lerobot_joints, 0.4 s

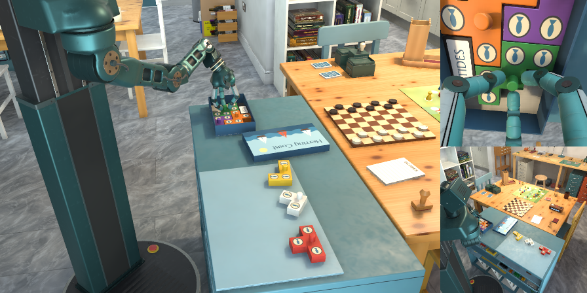R joints -102 56 45 -41 -93 -103, 32 578 43, 3 1 -100, -94 -34 -3, 25, tips 0 -21 151, 17 10 151, -18 10 151. Torso joints 536. Base. Camera 972 -587 773, -55 65 -52, 78 62 -5
{"j1.pos": -102.4, "j2.pos": 55.7, "j3.pos": 45.1, "j4.pos": -41.4, "j5.pos": -93.2, "j6.pos": -103.0, "grip.pos": 17, "thumb_x.pos": 0.0, "thumb_y.pos": -21.3, "thumb_z.pos": 151.4, "index_x.pos": 17.5, "index_y.pos": 10.1, "index_z.pos": 150.9, "middle_x.pos": -17.7, "middle_y.pos": 10.2, "middle_z.pos": 151.0, "t1.pos": 536.2, "forward.pos": 0.0, "left.pos": 0.0, "turn_left.pos": 0.0}

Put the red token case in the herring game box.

{"j1.pos": -98.6, "j2.pos": 56.3, "j3.pos": 50.8, "j4.pos": -41.3, "j5.pos": -96.4, "j6.pos": -108.8, "grip.pos": 21, "thumb_x.pos": 0.0, "thumb_y.pos": -24.3, "thumb_z.pos": 152.4, "index_x.pos": 21.0, "index_y.pos": 12.0, "index_z.pos": 152.6, "middle_x.pos": -20.7, "middle_y.pos": 12.2, "middle_z.pos": 152.0, "t1.pos": 536.2, "forward.pos": -0.1, "left.pos": 0.0, "turn_left.pos": 0.0}
